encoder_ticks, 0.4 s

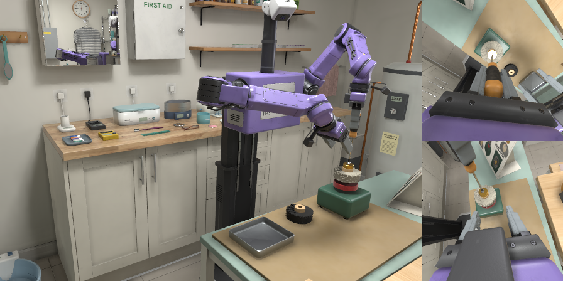R joints 108 51 71 108 -34 -55 -34, 486 -53 307, 2 71 -71, 100 -2 0, 60. L joints 151 14 41 102 -9 -78 -83, 454 72 363, 1 0 -100, 46 -89 1, 30. Torso joints 806. Base. Camera 1137 -1088 657, -77 56 -29, 58 81 2
3281,2629,2854,3281,1665,1422,1660,60,3771,2205,2516,3214,1941,1164,1102,30,806,0,0,2048

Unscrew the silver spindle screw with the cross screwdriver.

3281,2629,2854,3282,1665,1422,1660,60,3771,2209,2521,3210,1942,1154,1090,21,807,0,0,2048
